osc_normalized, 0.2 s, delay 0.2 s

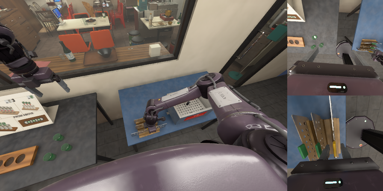R 347 -121 98, 0 0 -100, -100 -4 0, 36. L 514 330 482, 0 0 -100, 0 -100 0, 110. Base. Camera 128 -17 840, 58 -15 -80, -24 -97 0

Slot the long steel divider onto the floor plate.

[0.000, 0.000, 0.000, 0.000, 0.000, 0.000, 0.99, 0.000, 0.000, 0.000, 0.000, 0.000, 0.000, -1.00, 0.000, 0.000, 0.000]
